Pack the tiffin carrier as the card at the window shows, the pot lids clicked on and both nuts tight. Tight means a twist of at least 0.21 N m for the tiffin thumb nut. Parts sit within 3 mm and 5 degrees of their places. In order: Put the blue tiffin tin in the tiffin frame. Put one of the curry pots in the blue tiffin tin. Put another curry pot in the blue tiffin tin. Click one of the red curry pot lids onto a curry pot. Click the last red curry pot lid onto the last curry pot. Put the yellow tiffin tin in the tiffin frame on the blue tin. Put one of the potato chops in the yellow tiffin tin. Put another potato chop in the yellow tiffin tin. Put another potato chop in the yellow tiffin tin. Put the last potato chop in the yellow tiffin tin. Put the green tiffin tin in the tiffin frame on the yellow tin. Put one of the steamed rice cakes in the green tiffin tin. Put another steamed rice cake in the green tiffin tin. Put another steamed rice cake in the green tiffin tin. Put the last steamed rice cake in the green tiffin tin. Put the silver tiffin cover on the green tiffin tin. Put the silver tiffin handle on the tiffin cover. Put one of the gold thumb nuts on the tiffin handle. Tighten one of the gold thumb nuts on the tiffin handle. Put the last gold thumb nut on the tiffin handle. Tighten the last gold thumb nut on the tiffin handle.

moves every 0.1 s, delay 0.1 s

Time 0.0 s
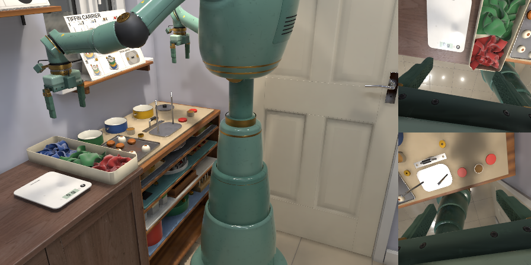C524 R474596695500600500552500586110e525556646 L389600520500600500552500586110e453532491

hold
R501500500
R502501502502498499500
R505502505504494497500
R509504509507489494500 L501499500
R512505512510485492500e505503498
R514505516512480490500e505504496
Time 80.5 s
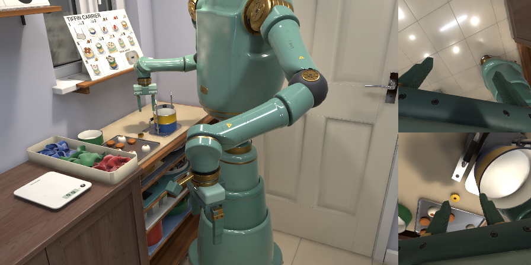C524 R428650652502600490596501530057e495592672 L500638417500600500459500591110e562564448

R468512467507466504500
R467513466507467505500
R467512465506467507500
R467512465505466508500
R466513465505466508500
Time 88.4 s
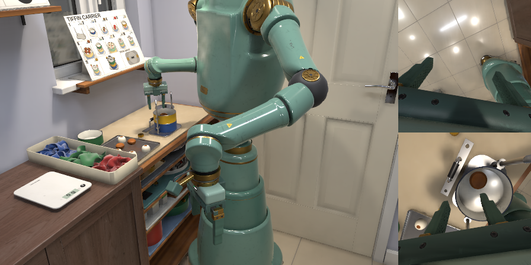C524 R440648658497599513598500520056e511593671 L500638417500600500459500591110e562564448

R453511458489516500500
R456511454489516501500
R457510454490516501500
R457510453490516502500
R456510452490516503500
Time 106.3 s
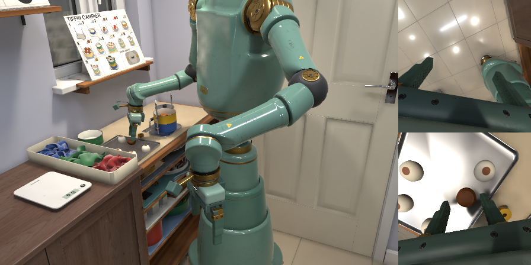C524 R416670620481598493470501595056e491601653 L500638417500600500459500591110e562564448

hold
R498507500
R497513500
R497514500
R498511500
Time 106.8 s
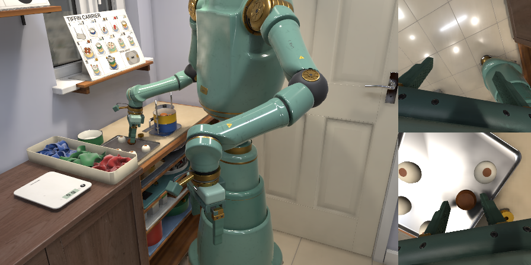C524 R415673620481598493470501595056e490602652 L500638417500600500459500591110e562564448

R499506500
R500502500
hold
hold
R500500500500500500479
hold
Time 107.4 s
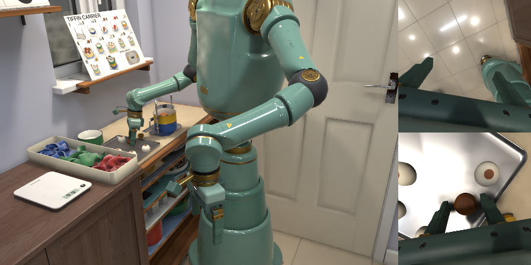C524 R415676620480598493470501595053e489602651 L500638417500600500459500591110e562564448

hold
hold
R500495500
R500488501
R500481502
R500476502
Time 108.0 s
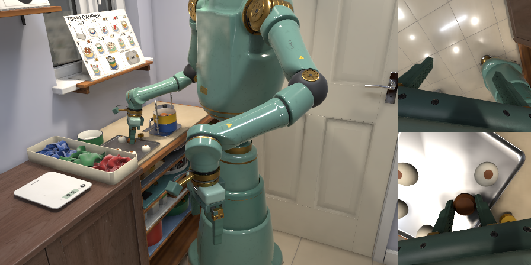C524 R415674620480598493470501595038e490602652 L500638417500600500459500591110e562564448

R500477501
R499483500
R499491500
R499496500
hold
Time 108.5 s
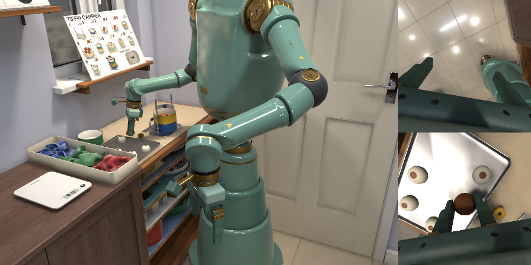C524 R414664620480598493470501595038e490601654 L500638417500600500459500591110e562564448

hold
hold
R504496506
R507492513
R513486525
R519481535
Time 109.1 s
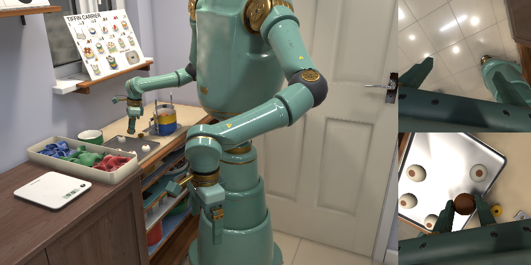C524 R416662624480598493470501595038e494600658 L500638417500600500459500591110e562564448

R523477543
R525476547
R528474547500499500500
R531474545e535473532
R536480537e539476522
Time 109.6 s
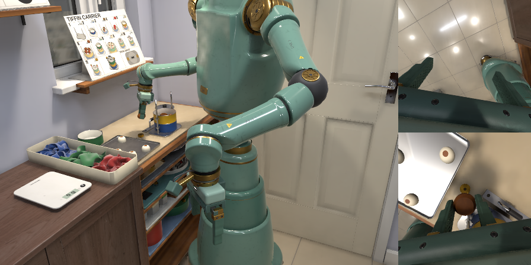C524 R428649647480598493469500595038e509589677 L500638417500600500459500591110e562564448

R539488528e540479513
R534500518501499499500e535486504
R526510510e525493497
R514514504
R505512501
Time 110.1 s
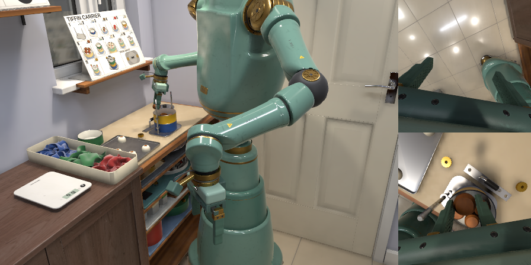C524 R444648658481598493468500595038e524582680 L501638417500600500459500591110e562564449

R500507500
hold
hold
hold
R500506500
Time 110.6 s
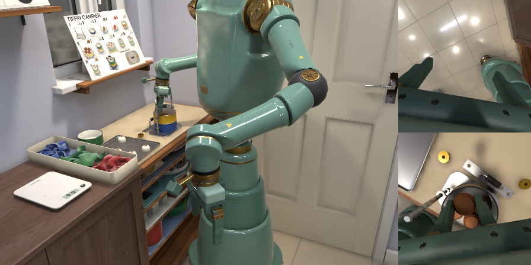C524 R444650658481598493468500595038e524583679 L500638417500600500459500591110e562564448

R500514500
R500521501
R499524501
R499520501
R499512501
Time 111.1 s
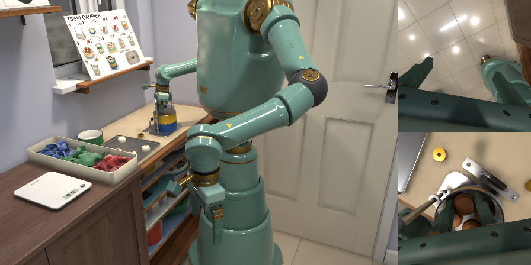C524 R444660658481598493468500595038e523586676 L500638417500600500459500591110e562564449

R500505501
R500501500500500500505
hold
hold
hold
R502492501
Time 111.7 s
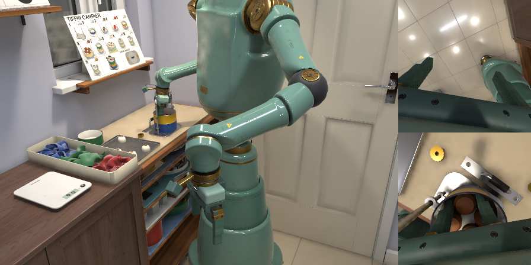C524 R444661658481598493468500595043e522587676 L500638417500600500459500591110e562564449

R504483502
R504475502
R500471501499499501500e504491509
R483475497499497502500
R465483490499495502488
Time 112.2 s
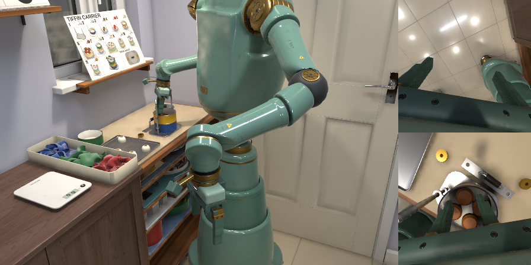C524 R444651659480598493467500594043e524583679 L500638417500600500459500591110e562564448

R451491481499492503500
R444495474499491503500e447515495
R444500469498490504500e447517487
R446505466498490504500e450516481
R448508465498490504500e452514477
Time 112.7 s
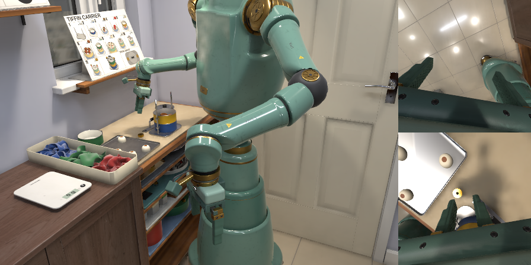C524 R418648646476596487453501588031e502589678 L500638417500600500459500591110e562564448

R448509464498490504500e453512473
R449511464498490504500e454509469
R451512464497491504500e456506466
R453512465497492504500e458503465
R457513467498492504500e461500465
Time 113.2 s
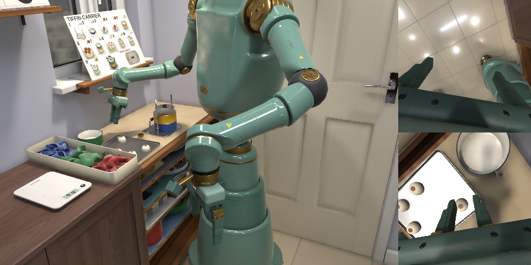C524 R390655625474594478438501578031e473594658 L500638417500600500459500591110e562564448

R465515474499494503500
R473517482499496502500
R483515489
R492511495500499501500
R499507498
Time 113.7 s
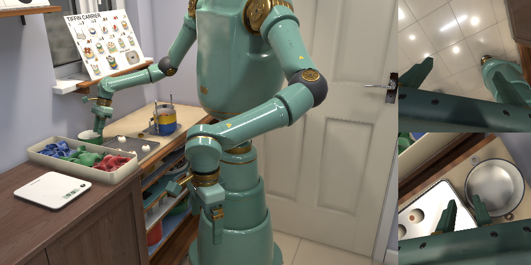C524 R377661616473593475433501574031e461592647 L500638417500600500459500591110e562564448

hold
hold
hold
R499504500
R498509499
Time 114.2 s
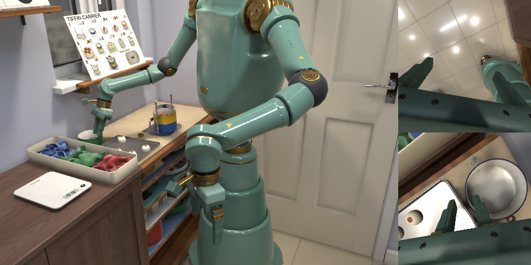C524 R377663616473593475432500574031e461592645 L500638417500600500459500591110e562564448

R496513498
R494515497500499500500
R495512497
R498507499
R500503500
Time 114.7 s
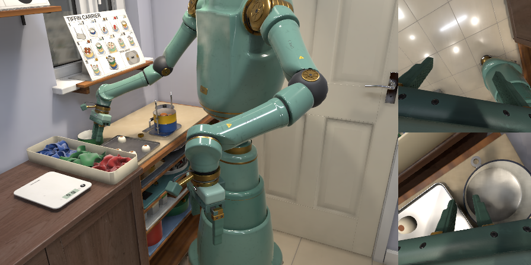C524 R375669614473593474432500573031e456590640 L500638417500600500459500591110e562564448

hold
hold
hold
R500500500500500500469
hold
hold
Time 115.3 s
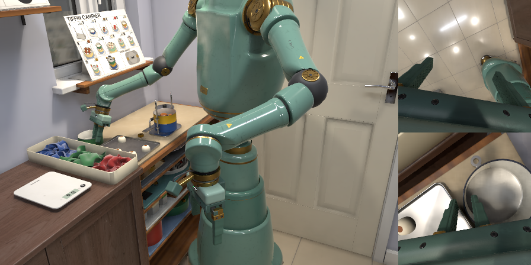C524 R375670614473593475432500573010e456590640 L500638417500600500459500591110e562564448

hold
R502496501
R504489503
R505481506
R506475508
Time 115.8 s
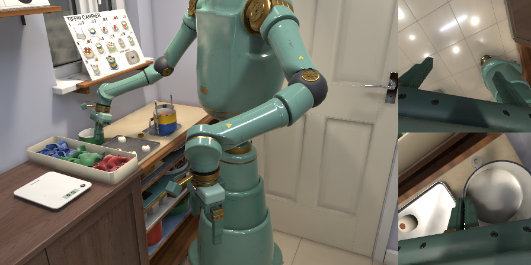C524 R376666615473593475432500573004e459591643 L500638417500600500459500591110e562564448

R506476508
R505482505
R503490502
hold
hold
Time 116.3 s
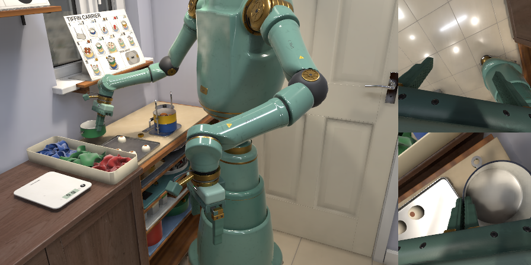C524 R378658618473593475432500573004e462592649 L500638417500600500459500591110e562564448

hold
R505496502500495501500
R511492505500488501500
R518487508500482500500
R524484509500478499500
R526482511500475500500
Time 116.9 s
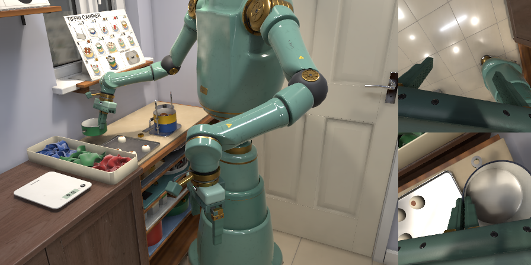C524 R382655619477593471422500562004e464592654 L500638417500600500459500591110e562564448

R526483511500474500500
R525483511500475499500
R525482511500475499500
R525482512500475500500e506491519
R525483512500475500500
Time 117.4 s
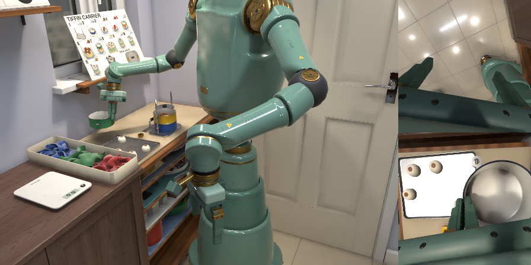C524 R395646625492593464402500522004e469587667 L500638417500600500459500591110e562564448

R526482511500474500500
R526482511500474499500
R526482513500475499500
R526483514500475499500
R525483515500475500500
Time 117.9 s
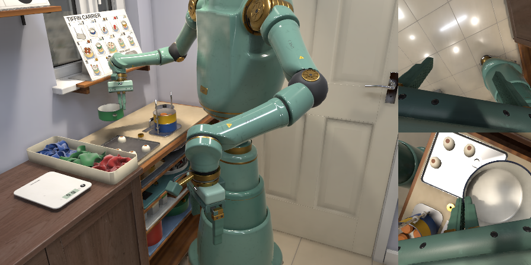C524 R408637632509593464403500477004e471581677 L500638417500600500459500591110e562564448

R524483515500475500500e504486515
R523484515500475499500
R522485514500475499500
R519485514500475500500
R518486515500474500500
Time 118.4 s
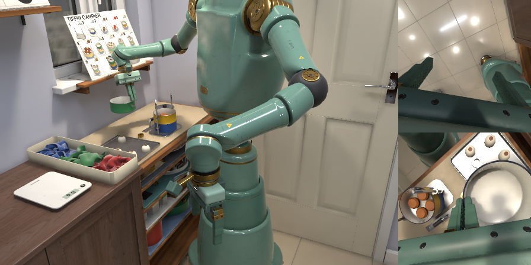C524 R420629639523593472422500437004e473573685 L500638417500600500459500591110e562564448

R516487516500474500500
R515488516500475499500e500488507
R514489517500475499500
R514490517500475500500
R514491517500475500500
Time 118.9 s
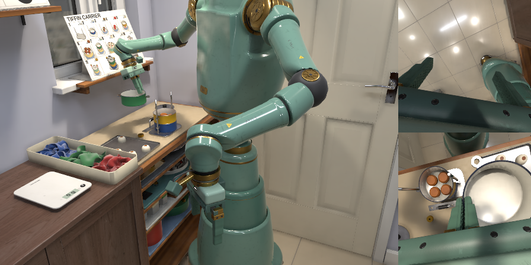C524 R428623647534593485458501409004e473565690 L500638417500600500459500591110e562564448

R513492517500475500500
R512494517500475500500
R512494516500475500500e506497504
R511494516500475500500
R511495517500476499500
